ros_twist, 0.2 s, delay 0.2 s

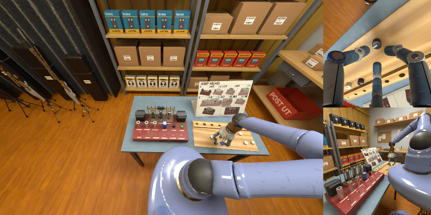R 295 -245 78, -1 0 -100, 94 34 0, 31, tips 0 -24 147, 20 12 146, -20 12 146. Base. Head 0 52. Camera 15 151 795, 61 0 -79, 0 -100 0

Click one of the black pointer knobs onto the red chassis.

twist: {linear: {x: -0.001, y: -0.004, z: -0.103}, angular: {x: -0.04, y: 0.00, z: 0.00}}
gripper: {position: 0.035}
thumb: {thumb_x: 0.000, thumb_y: 0.000, thumb_z: 0.000}
index: {index_x: 0.000, index_y: 0.000, index_z: 0.000}
middle: {middle_x: 0.000, middle_y: 0.000, middle_z: 0.000}
cmd_vel: {linear: {x: 0.000, y: 0.000}, angular: {z: 0.00}}
head: {pan: 0.00, tilt: 0.00}
